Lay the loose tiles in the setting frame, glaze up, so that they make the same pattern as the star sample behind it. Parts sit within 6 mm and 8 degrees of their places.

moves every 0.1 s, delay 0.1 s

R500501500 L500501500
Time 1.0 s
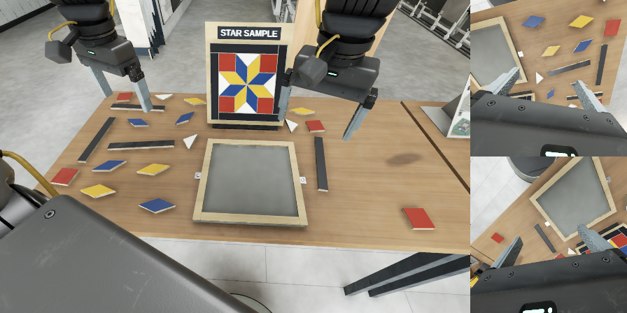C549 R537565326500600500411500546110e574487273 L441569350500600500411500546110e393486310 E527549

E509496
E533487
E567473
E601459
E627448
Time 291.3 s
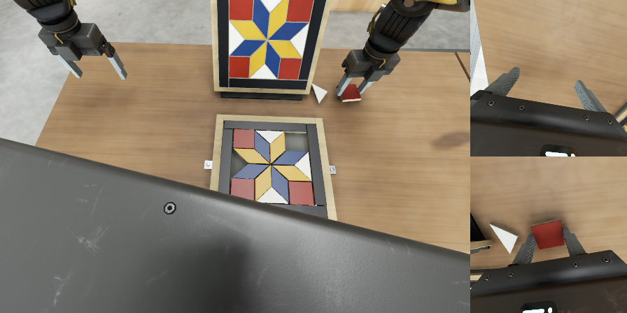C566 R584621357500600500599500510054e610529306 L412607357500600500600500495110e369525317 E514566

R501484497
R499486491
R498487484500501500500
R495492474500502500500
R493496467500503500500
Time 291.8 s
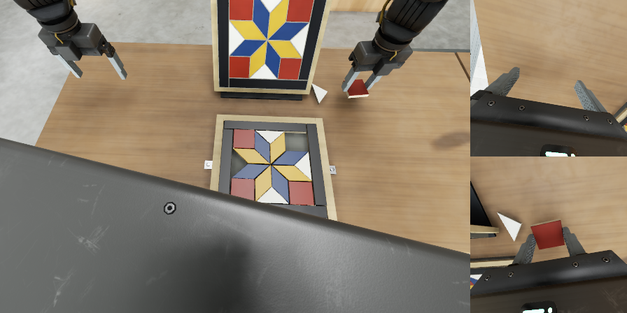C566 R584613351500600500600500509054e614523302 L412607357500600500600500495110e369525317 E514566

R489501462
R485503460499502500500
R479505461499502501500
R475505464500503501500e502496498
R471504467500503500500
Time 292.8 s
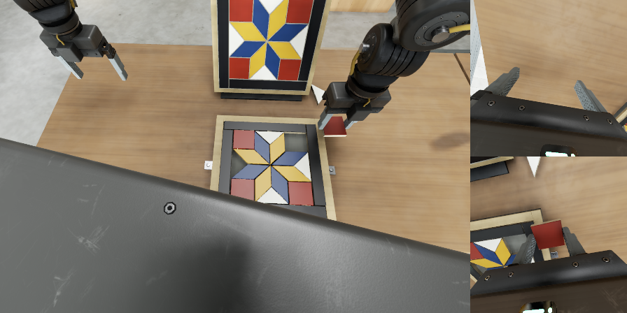C566 R559613320501600500600499501054e611521303 L412608357500600500600500495110e369525317 E514566

R460506487
R463508490500502500500
R470510493500502500500
R477511495500502500500
R486510497
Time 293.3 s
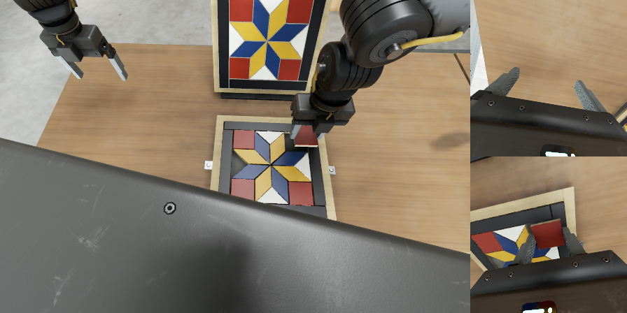C566 R542616316500600500600500497054e598523310 L412608357500600500600500495110e370525317 E514566

R494509499
R499508500
R500506500
hold
hold
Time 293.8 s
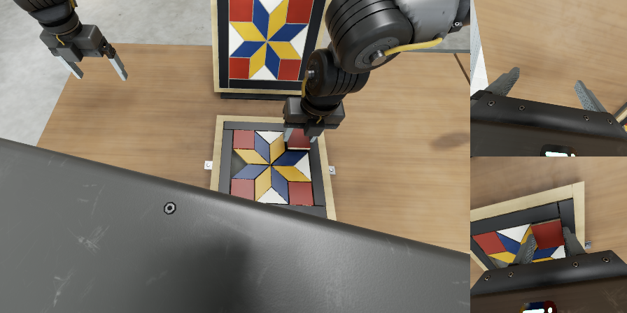C566 R540617315500600500600500497054e596525311 L412608357500600500600500495110e369525317 E514566

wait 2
R500505500
R500506500500501500500
R500507499e499500500
R499508499
R499509499
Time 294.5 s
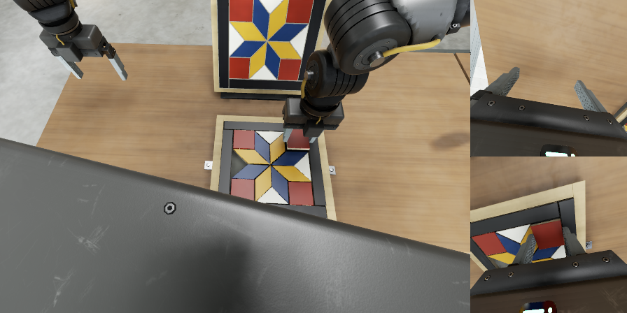C566 R540618315500600500600500496054e595525312 L412607357500600500600500495110e369525317 E514566

R499509500
R500508500
hold
R501505499
hold
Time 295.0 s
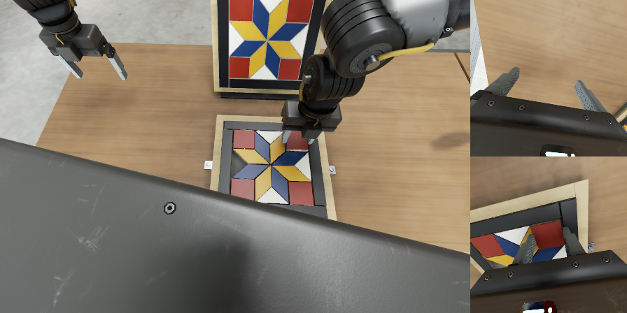C566 R540620315500600500600500496054e595526312 L412607357500600500600500495110e369525317 E514566

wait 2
R500504500500500500514
R500504500500500500508
hold
R500504500500500500496
hold
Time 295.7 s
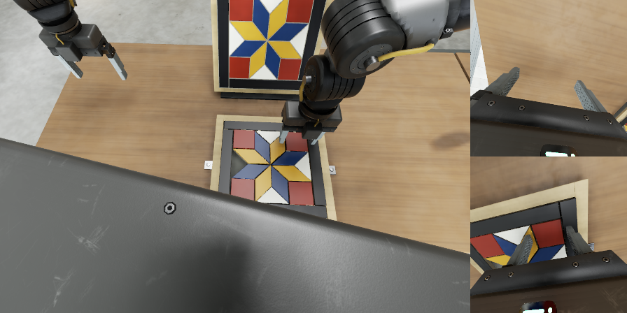C566 R540620315500600500600500496068e595526312 L412607357500600500600500495110e369525317 E514566

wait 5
R500503500500500500503
R500502500
R500499500
R500496500501500500496
R502494500
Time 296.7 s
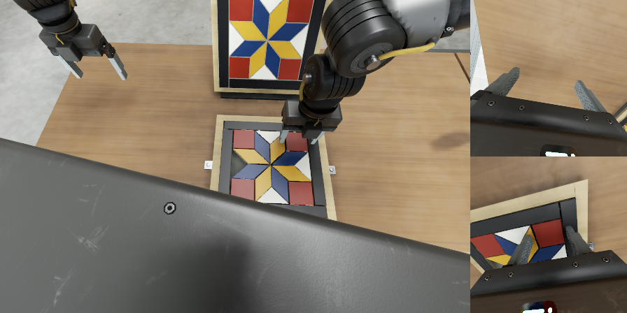C566 R540619315500600500600500496067e595525312 L412607357500600500600500495110e369525317 E514566

R504493500502500500500
R510493501502499500496
R517493502502497500500
R526497504502497500497
R533500507502497500500
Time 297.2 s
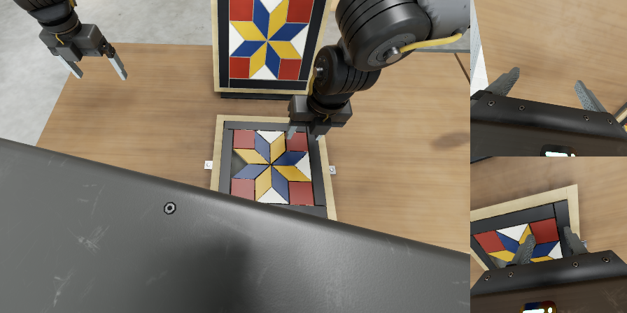C566 R545614316500600503600500498056e602521308 L412607357500600500600500495110e369525317 E514566

R536503512502497500496
R535503518503496500500e530499484
R531504524503496500496
R527504529503496500500
R522505534502497500500
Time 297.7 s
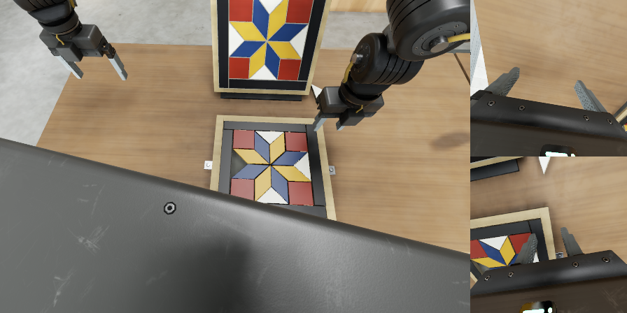C566 R561614324499600508600500504048e615522301 L412608357500600500600500495110e369525317 E514566

R516505537502497500500
R510505539503497500500
R505506540503496500500e491502506
R501509540503496500500
R499512537502497500500
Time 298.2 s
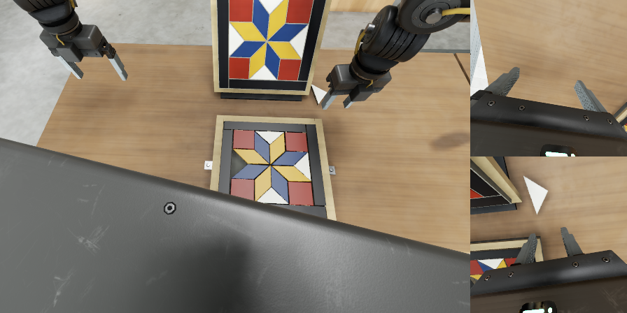C566 R567614342498599511600500510048e613524303 L412607357500600500600500495110e369525317 E514566

R497514531502497500500
R497514524502497500500
R498511515
R499507507
R499505502
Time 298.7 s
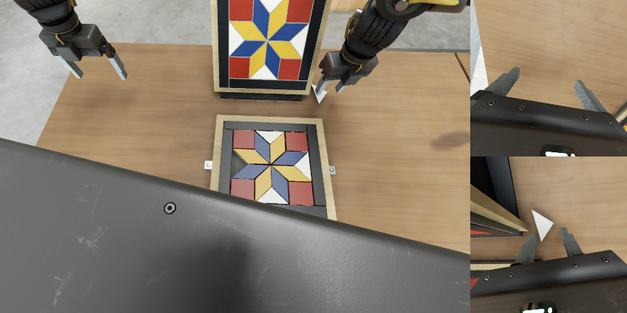C566 R566618355498599513599500514048e608527306 L412607357500600500600500495110e369525317 E514566

hold
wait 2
R500504500
R500505501
R499507502
R498508503501499500500
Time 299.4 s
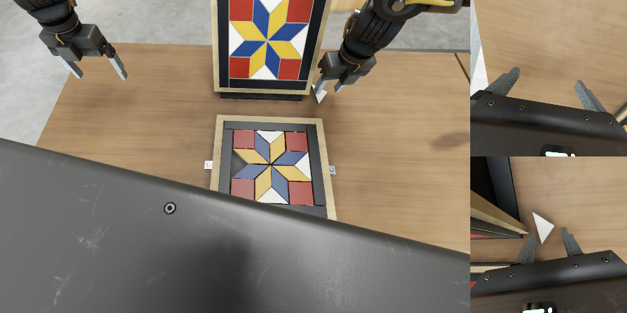C566 R566619355498599513599500514048e608528307 L412607357500600500600500495110e369525317 E514566

R498510504
R499510504
R500511502
R500510501
hold
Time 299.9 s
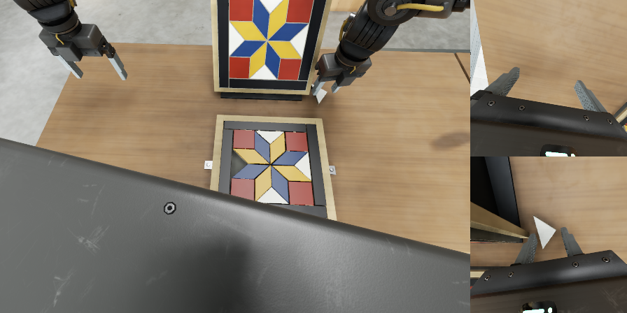C566 R565622357498599514599500515048e607530308 L412607357500600500600500495110e369525317 E514566

R500506500
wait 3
R500504500
R500506500
R501508500500501500500
R501509500
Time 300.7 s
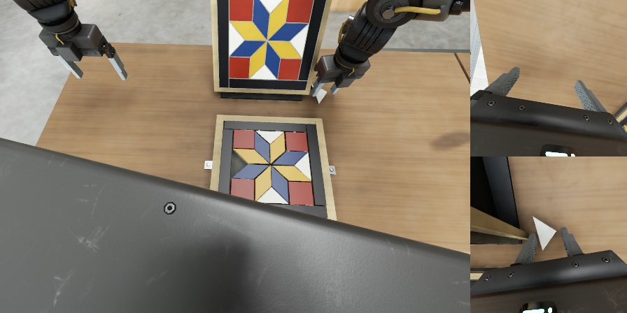C566 R565623357498599514599500515048e607531308 L412607357500600500600500495110e369525317 E514566

R501508501
R500507500
hold
hold
R500504500
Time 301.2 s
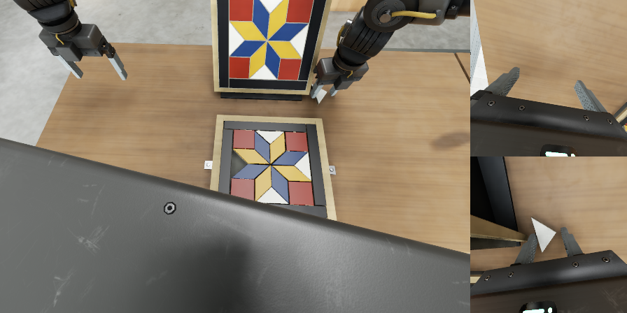C566 R565624357498599514599500514048e607532308 L412607357500600500600500495110e369525317 E514566

R500504500500500501496
hold
hold
R500504500500500500496
hold
R500504500500500500496
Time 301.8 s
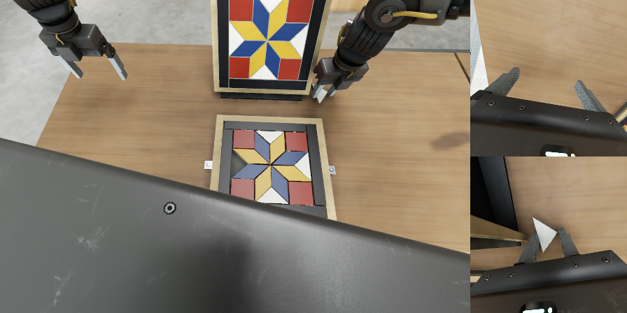C566 R565624357497599514599501514040e607532308 L412607357500600500600500495110e369525317 E514566

hold
R501504500500500500496
hold
R500504500500500499496
hold
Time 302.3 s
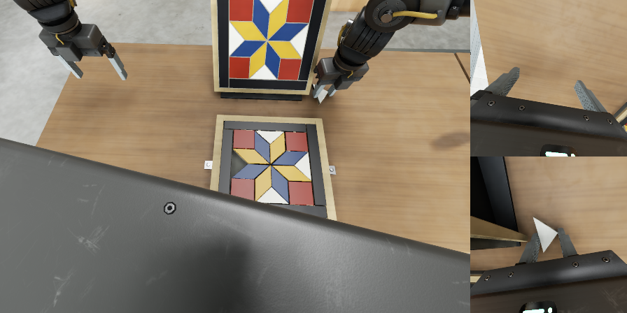C566 R565624357497599514599501514037e607532308 L412607357500600500600500495110e369525317 E514566

hold
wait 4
R500503500
R500501500
R501496500
R501491500
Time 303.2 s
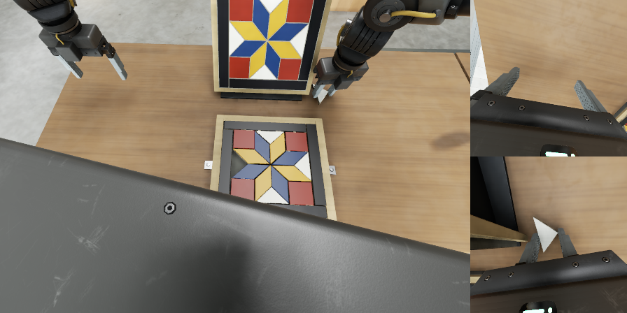C566 R565624357498599514599500514037e607531308 L412607357500600500600500495110e369525317 E514566

R501487499
R500486498
R501487496
R501489493
R502493488500501500500
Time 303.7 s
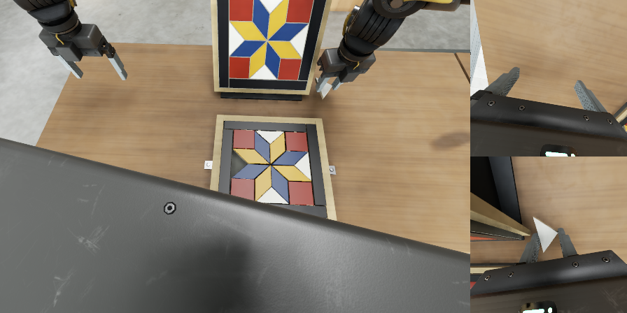C566 R565616356498599514599500514037e608526306 L412607357500600500600500495110e369525317 E514566

R501498482500502500500
R501501476e511493492
R499502471499502501500
R496503466499502501500
R493504463499502500500
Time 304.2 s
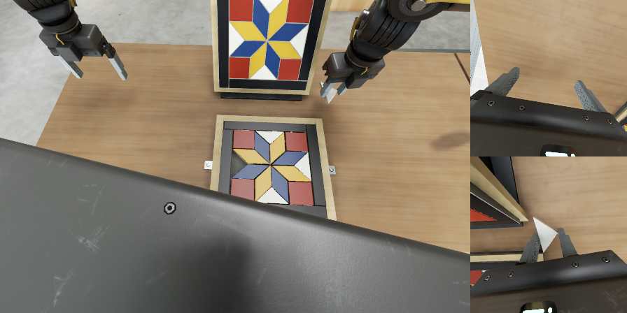C566 R565614345498599514599500511037e614524302 L412607357500600500600500495110e369525317 E514566

R488505462500502500500
R484505462500502500500
R480504464500502500500
R477504467499502500500
R473504470499502500500e478493511
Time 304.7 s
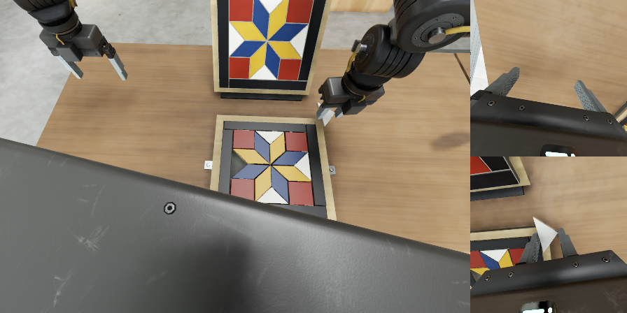C566 R558614328498599515600500508037e612523303 L412607357500600500600500495110e369525317 E514566

R471504472499502500500
R469503474500502500500
R467503476500502500500
R466503478500502500500
R464504480499502500500
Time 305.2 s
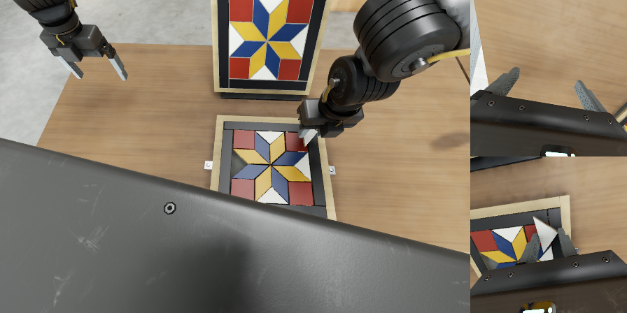C566 R544614315499599515600500504037e597520310 L412608357500600500600500495110e369525317 E514566

R463504481499502500500
R462504482500502500500
R462503483500502501500e453494507
R462503485500502501500
R463503487
